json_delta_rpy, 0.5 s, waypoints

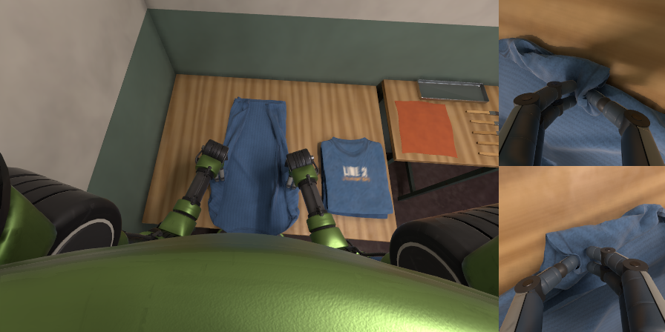R 372 -158 38, -31 0 -95, -93 21 30, 11, tips 0 -14 145, 12 14 147, -12 13 147. L 382 155 40, -31 0 -95, 93 21 -30, 12, tips 0 15 145, 12 -15 146, -12 -13 147. Base. Camera 87 4 976, 35 3 -94, 7 -100 0

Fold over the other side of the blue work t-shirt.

{"right": {"position": {"x": -3.2, "y": -0.3, "z": 0.5}, "grip": 0.00, "thumb": {"thumb_x": 0.0, "thumb_y": 9.1, "thumb_z": 0.1}, "index": {"index_x": 0.0, "index_y": -10.8, "index_z": 0.2}, "middle": {"middle_x": 0.0, "middle_y": -10.4, "middle_z": 0.2}}, "left": {"position": {"x": -3.3, "y": 0.6, "z": -0.6}, "grip": 0.00, "thumb": {"thumb_x": 0.0, "thumb_y": -8.7, "thumb_z": 0.3}, "index": {"index_x": 0.0, "index_y": 8.7, "index_z": 0.2}, "middle": {"middle_x": 0.0, "middle_y": 10.2, "middle_z": 0.2}}, "base": {"forward": -0.2, "left": -0.1, "turn_left": 0.0}}
